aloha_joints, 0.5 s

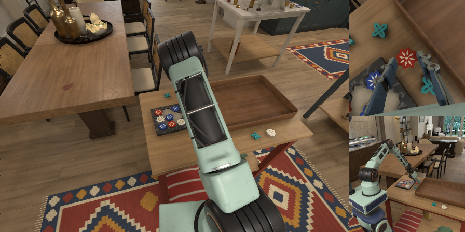R joints -18 58 -23 95 83 8 122, 684 -23 51, 48 -12 -87, -22 -98 1, 48. Torso joints 430. Base. Camera -3 130 762, 64 -5 -76, -8 -100 0
[-0.317, 1.019, -0.409, 1.654, 1.457, 0.145, 2.122, 0.35, 0.430, 0.000, 0.000, 0.000]

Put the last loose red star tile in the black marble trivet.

[-0.221, 0.896, -0.318, 1.783, 1.730, 0.265, 1.440, 0.28, 0.431, 0.000, 0.000, 0.000]
